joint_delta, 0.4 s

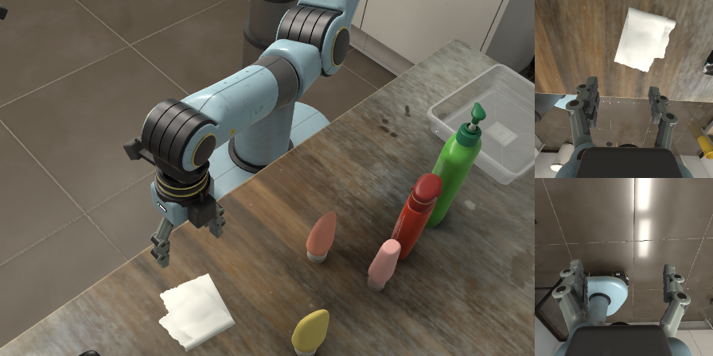R joints 53 0 32 0 -83 0, 628 -241 718, 0 0 -100, 0 -100 0, 104. L joints 52 20 55 14 -107 80, 601 423 851, -1 -1 -100, 100 2 -1, 73. Torso joints 410. Camera 877 803 1576, -48 -42 -77, -72 69 7

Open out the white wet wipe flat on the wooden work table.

L510498445493544493480
